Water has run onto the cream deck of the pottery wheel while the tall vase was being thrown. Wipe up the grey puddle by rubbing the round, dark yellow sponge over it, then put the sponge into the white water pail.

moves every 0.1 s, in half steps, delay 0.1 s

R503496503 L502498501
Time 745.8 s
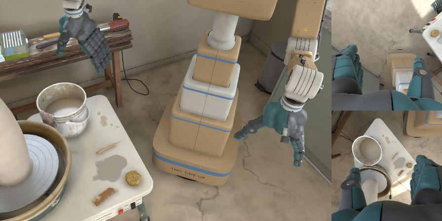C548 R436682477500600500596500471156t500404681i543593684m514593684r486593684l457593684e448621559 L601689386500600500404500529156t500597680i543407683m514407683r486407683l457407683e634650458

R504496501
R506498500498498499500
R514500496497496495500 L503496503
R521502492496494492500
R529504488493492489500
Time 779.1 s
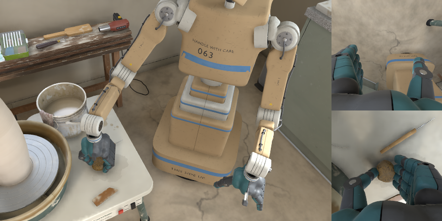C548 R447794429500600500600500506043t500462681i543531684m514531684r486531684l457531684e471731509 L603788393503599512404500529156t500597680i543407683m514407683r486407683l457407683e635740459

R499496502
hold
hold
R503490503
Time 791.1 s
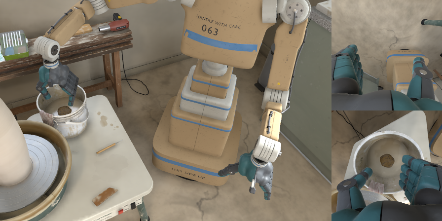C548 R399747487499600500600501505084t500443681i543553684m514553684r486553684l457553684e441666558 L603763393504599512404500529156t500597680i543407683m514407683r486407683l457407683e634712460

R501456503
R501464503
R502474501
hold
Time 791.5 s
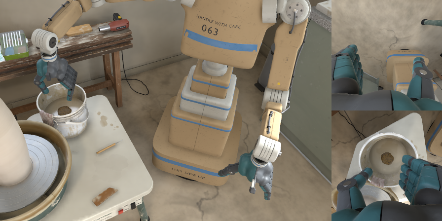C548 R399740487499600500600501505084t500443681i543553684m514553684r486553684l457553684e439658560 L603763393504599512404500529156t500597680i543407683m514407683r486407683l457407683e634712459

hold
R503496503
hold
Rt500497500i500503500m500503500r500503500l500503500
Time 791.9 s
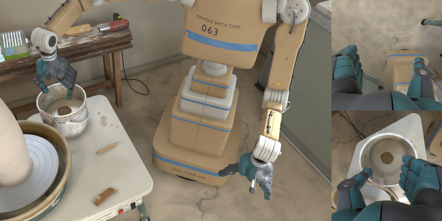C548 R399739487499600500600501505084t500443681i543553684m514553684r486553684l457553684e438657560 L603763393504599512404500529156t500597680i543407683m514407683r486407683l457407683e634712460

R504494501t500492500i500509500m500509500r500509500l500509500
R506492500t500486500i500514500m500514500r500514500l500514500
R511490499t500482500i500517500m500517500r500517500l500517500
R515488499t500480500i500518500m500518500r500518500l500518500
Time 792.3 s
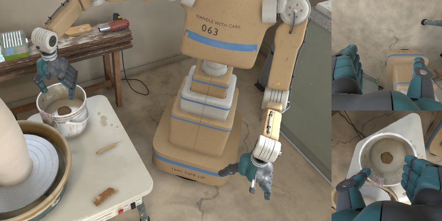C548 R400738487499600500600501505101t500436681i543563684m514563684r486563684l457563684e438657560 L603763393504599512404500529156t500597680i543407683m514407683r486407683l457407683e634712460

R518484497t500479499i500514500m500514500r500514500l500514500
R520482496t500482500i500519500m500519500r500519500l500519500
R523480495t500481500i500517500m500517500r500517500l500517500
R528480492
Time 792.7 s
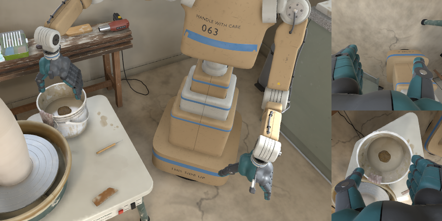C548 R404736486499600500600501505144t500414681i543584684m514584684r486584684l457584684e438655561 L603763393504599512404500529156t500597680i543407683m514407683r486407683l457407683e634712460

R530478493
R532476492
R532474492
R532476492
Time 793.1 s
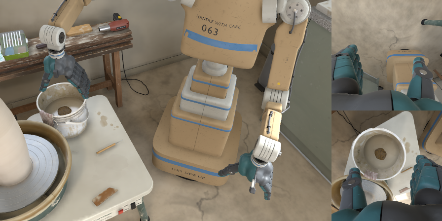C548 R410732484499600500600501505156t500403681i543593684m514593684r486593684l457593684e437651561 L603763393504599512404500529156t500597680i543407683m514407683r486407683l457407683e634712460

R532474492
R533474490
R533474490499500497500
R532474492
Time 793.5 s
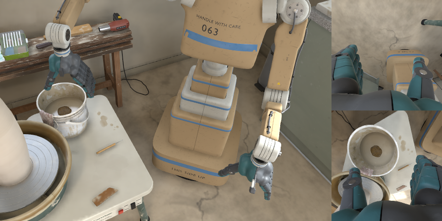C548 R417727481499600500600501505156t500403681i543593684m514593684r486593684l457593684e436647561 L603763393504599512404500529156t500597680i543407683m514407683r486407683l457407683e634712460

R532474492
R532476494
R530478493
R529478495
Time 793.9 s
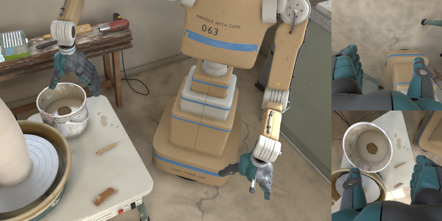C548 R423723479500600499600500505156t500403681i543593684m514593684r486593684l457593684e436644561 L603763393504599512404500529156t500597680i543407683m514407683r486407683l457407683e634712460

R525480495
R523482495
R518484495
R517486499
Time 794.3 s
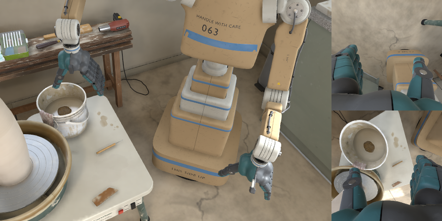C548 R428720477500600499600500505156t500403681i543593684m514593684r486593684l457593684e435642560 L603763393504599512404500529156t500597680i543407683m514407683r486407683l457407683e634712460

R513488500
R508492501
hold
hold
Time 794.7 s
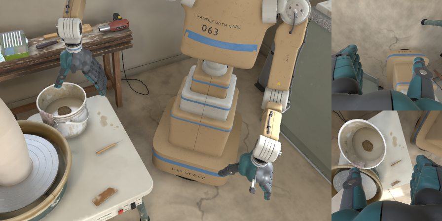C548 R430719476500600499600500505156t500403681i543593684m514593684r486593684l457593684e435642559 L603763393504599512404500529156t500597680i543407683m514407683r486407683l457407683e634712460

hold
hold
hold
R503494505
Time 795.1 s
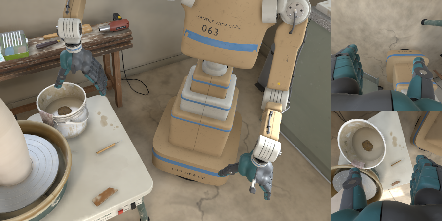C548 R430719476500600499600500505156t500404681i543593684m514593684r486593684l457593684e435642559 L603763393504599512404500529156t500597680i543407683m514407683r486407683l457407683e634712460

hold
hold
R501496504
hold
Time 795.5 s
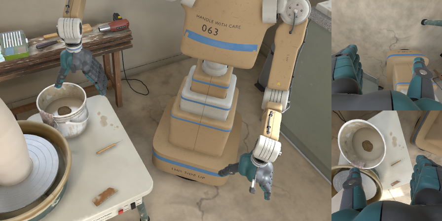C548 R430719477500600499600500505156t500404681i543593684m514593684r486593684l457593684e435641559 L603763393504599512404500529156t500597680i543407683m514407683r486407683l457407683e634712460

hold
hold
hold
hold
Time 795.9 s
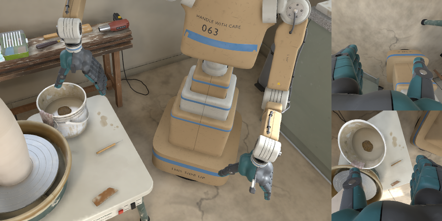C548 R430719477500600499600500505156t500404681i543593684m514593684r486593684l457593684e435641559 L603763393504599512404500529156t500597680i543407683m514407683r486407683l457407683e634712460

hold
hold
hold
hold
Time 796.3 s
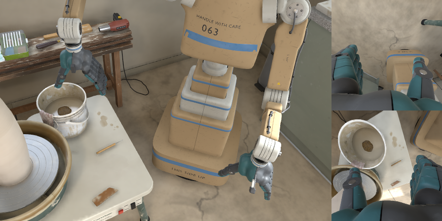C548 R430719477500600499600500505156t500404681i543593684m514593684r486593684l457593684e435641559 L603763393504599512404500529156t500597680i543407683m514407683r486407683l457407683e634712460

hold
hold
hold
hold
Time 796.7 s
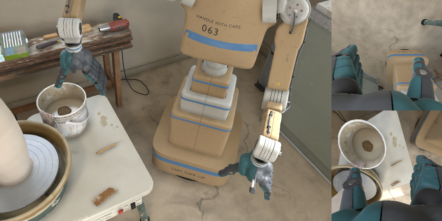C548 R430719477500600499600500505156t500404681i543593684m514593684r486593684l457593684e435641559 L603763393504599512404500529156t500597680i543407683m514407683r486407683l457407683e634712460

done
